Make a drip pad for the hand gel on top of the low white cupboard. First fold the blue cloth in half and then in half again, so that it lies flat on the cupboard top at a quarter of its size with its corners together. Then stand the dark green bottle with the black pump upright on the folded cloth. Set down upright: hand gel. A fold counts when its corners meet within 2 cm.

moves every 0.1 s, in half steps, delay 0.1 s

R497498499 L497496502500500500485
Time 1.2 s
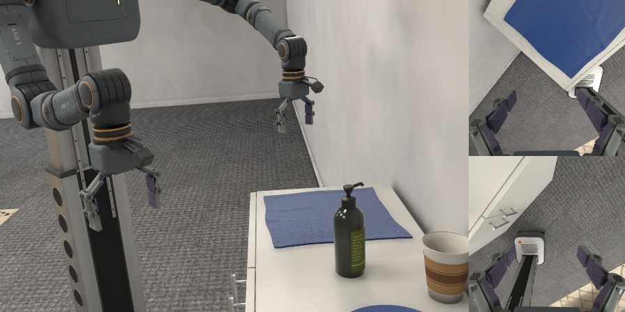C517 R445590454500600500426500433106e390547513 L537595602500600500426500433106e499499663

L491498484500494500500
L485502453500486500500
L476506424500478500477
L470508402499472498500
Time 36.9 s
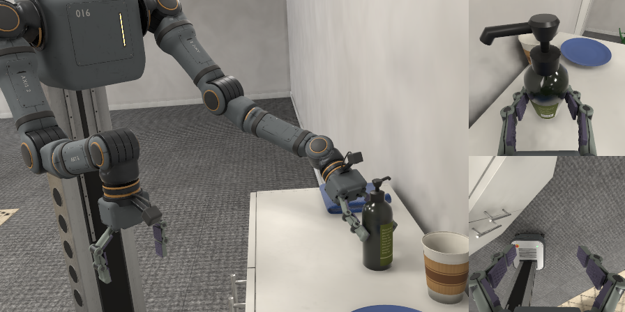C517 R444615454500600500426500433106e390572514 L564623490536552423409500458062e486562584

hold
hold
hold
L497488502
L497480502
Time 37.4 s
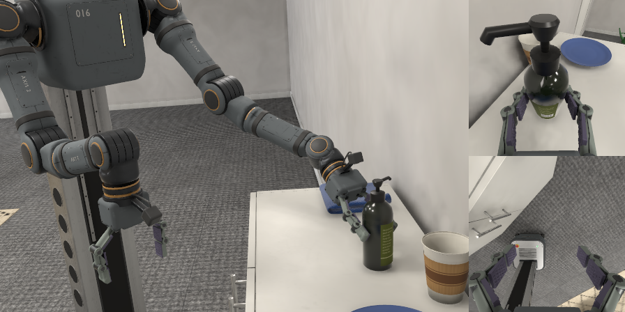C517 R444615454500600500426500433106e390572514 L564623490536552423409500458061e486562584

L498462501
L498450504
L496456505
hold
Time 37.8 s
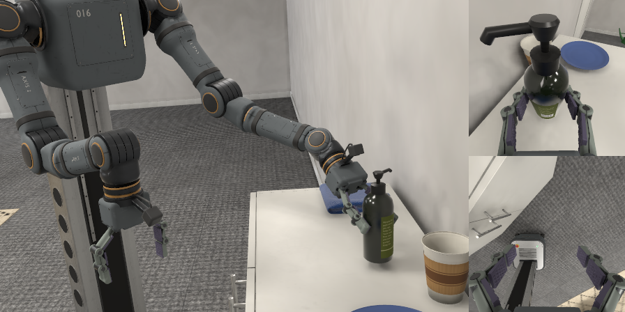C517 R445615454500600500426500433106e390572514 L564617490536553423409500458061e484565586

L497488502500500500500
L498494501
hold
L498490508
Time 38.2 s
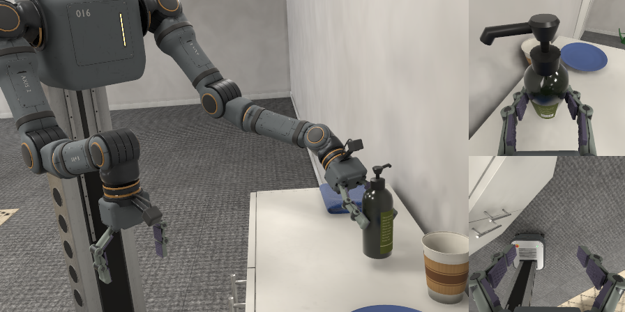C517 R445615454500600500426500433106e390572514 L564616490536553423409500458061e484565586

L503472537499506498500
L507452574499510498500
L511444602497514499500
L512450615497514499500
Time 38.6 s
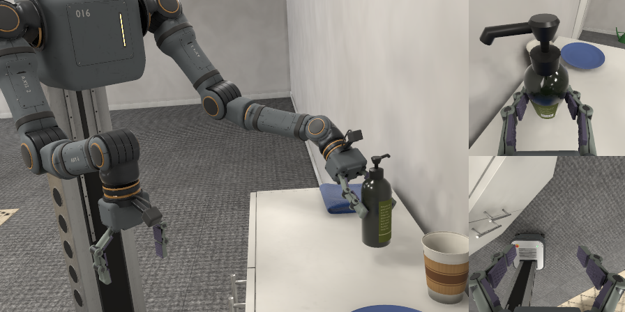C517 R445615454500600500426500433106e390572514 L566610500533553422408500462061e485568598

L513460621497514499500
L513468621500514500500
L514474623500512500500
L514478623500512500500
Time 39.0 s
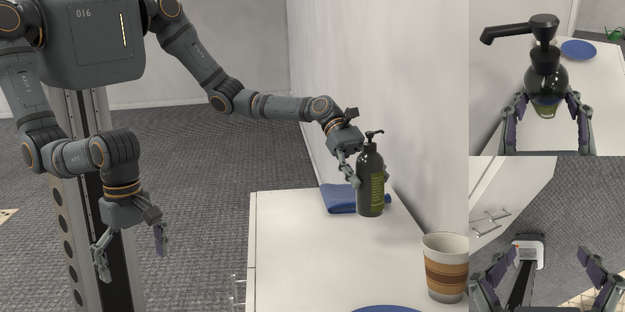C517 R445615454500600500426500433106e390572514 L568604523526553419405500469061e489567619

L515484625500512500500
L515488625500512500500
L516492626500510500500
L514498627499510498500
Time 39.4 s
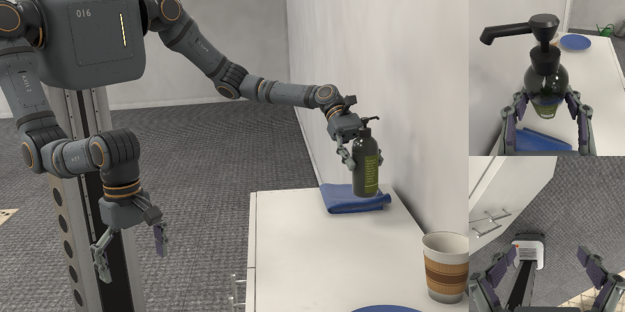C517 R445615454500600500426500433106e390572514 L572602546520553417403500476061e493559638

L514508627499512498500
L514516623500512500500
L514530614500512500500
L513542601500512500500
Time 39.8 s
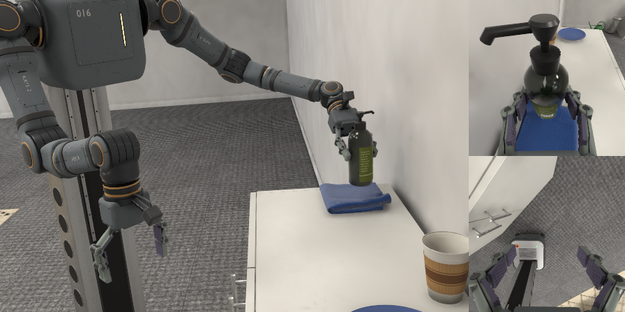C517 R445615454500600500426500433106e390572513 L574606568514553416401500484061e495550647

L508550571
L503548542
L498540517
L495528507
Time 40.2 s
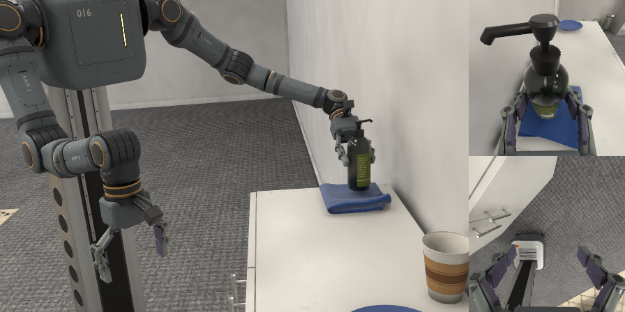C517 R445615454500600500426500433106e390572513 L576615578510552415401500488061e496553642

L494518501
L496512500
L496506500
hold
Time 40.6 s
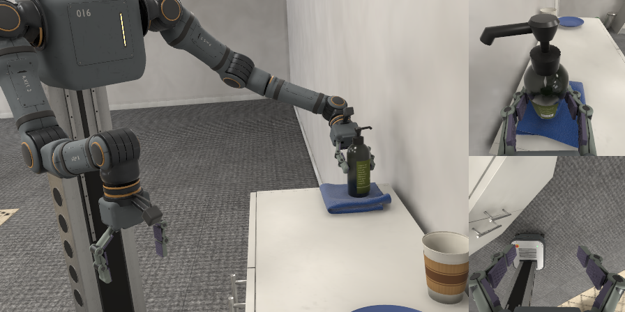C517 R445615454500600500426500433106e390572513 L576619578511552416401500487061e497554639

L497498502
hold
hold
L496500500500500500510
L496498500502500499509
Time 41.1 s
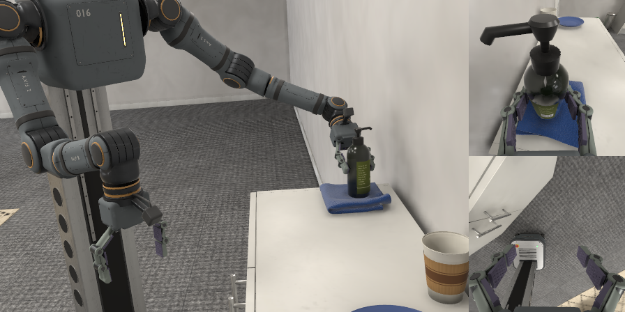C517 R445615454500600500426500433106e390572513 L576619578511552415401500487061e497554639

hold
hold
L498498501500500500524
hold
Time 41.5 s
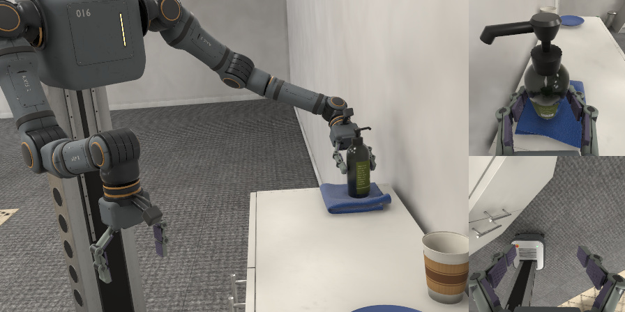C517 R445615454500600500426500433106e390572513 L576619578511553416401500487070e497554639

L497496502500500500530
L494496506
L494496515
L492492534
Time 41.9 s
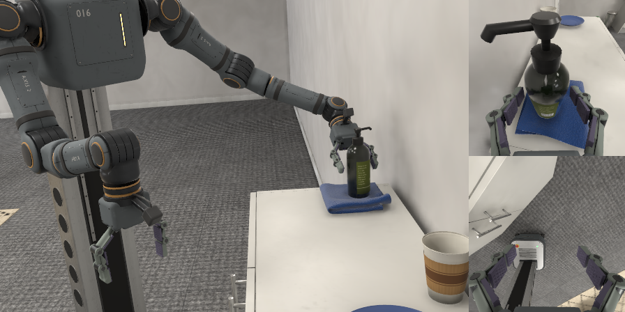C517 R445615454500600500426500433106e390572513 L576619579511553416401500487097e496554640

L491488558
L487482574
L486476581
L485462587
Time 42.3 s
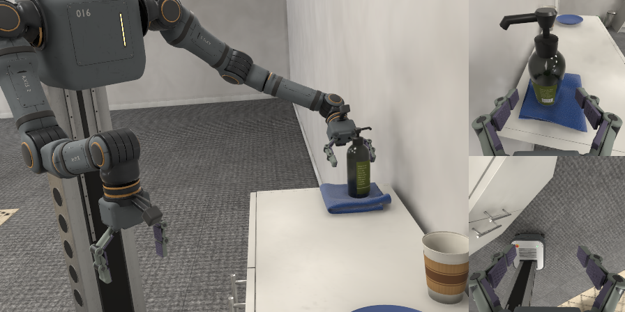C517 R445615454500600500426500433106e390572513 L574617589511553416401500487100e495550648

L486450586
L490460559
L494478526
hold
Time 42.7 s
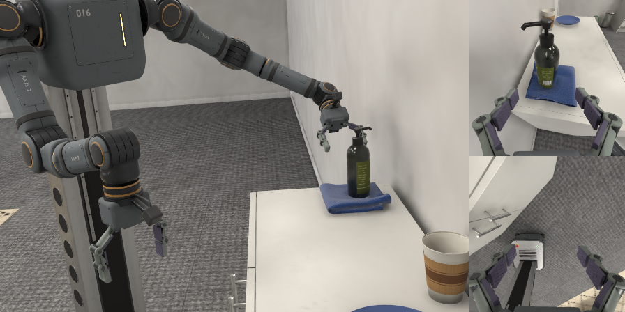C517 R444615454500600500426500433106e390572513 L573611603511553416401500487100e495541657

hold
hold
hold
hold
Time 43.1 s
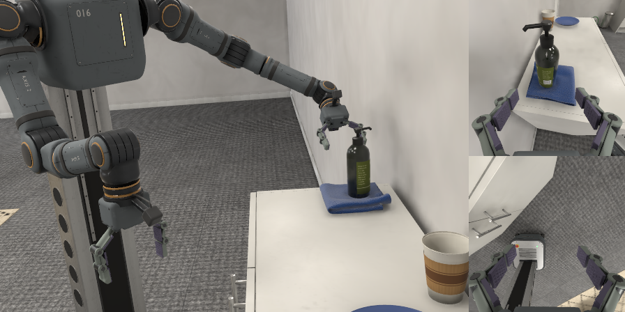C517 R445615454500600500426500433106e390572513 L573611603511553416401500487100e495541657

L494496501
L492494502
hold
hold
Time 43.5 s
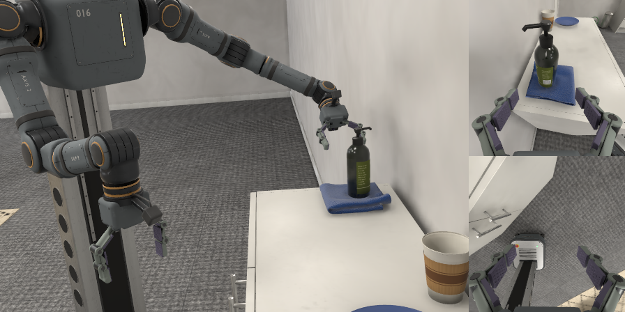C517 R445615454500600500426500433106e390572513 L572610603511553416401500487100e495540658

hold
hold
hold
hold
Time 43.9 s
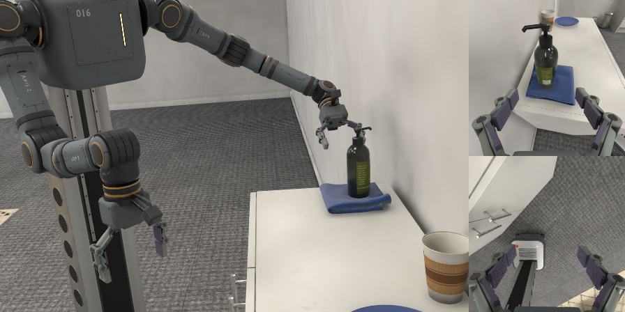C517 R445615454500600500426500433106e390572513 L572610603511553416401500487100e495540658

hold
hold
hold
hold
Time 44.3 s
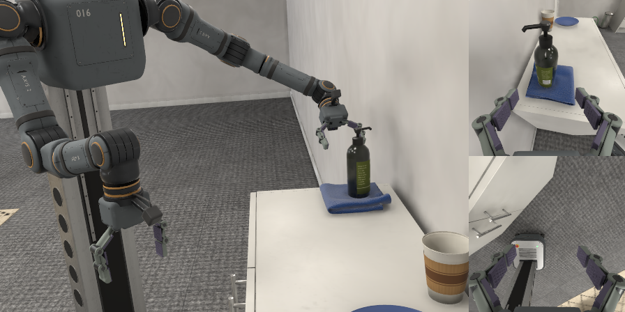C517 R445615454500600500426500433106e390572513 L572610603511553416401500487100e495540658

done
